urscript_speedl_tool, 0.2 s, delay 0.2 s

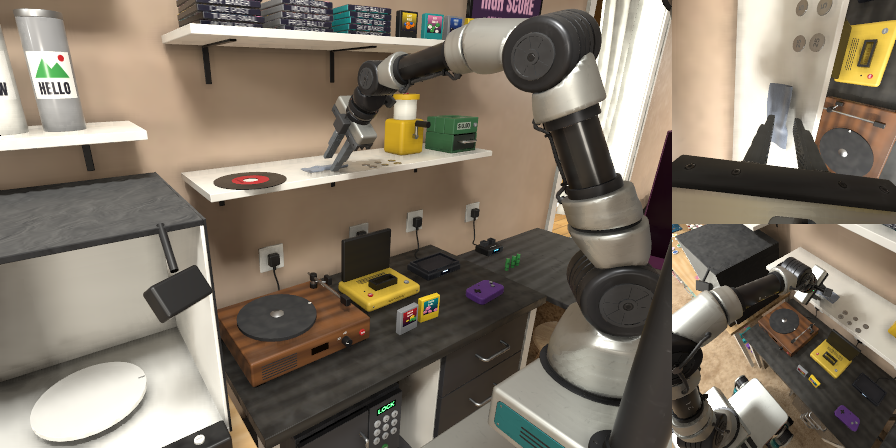R -10 201 1032, -37 74 56, 41 67 -62, 32. Camera 1451, 0 34 94, 100 1 0

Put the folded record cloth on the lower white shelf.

speedl(in_tool([0.003, 0.049, -0.174, -0.02, -0.02, 0.01]), a=5)
rq_move(95)
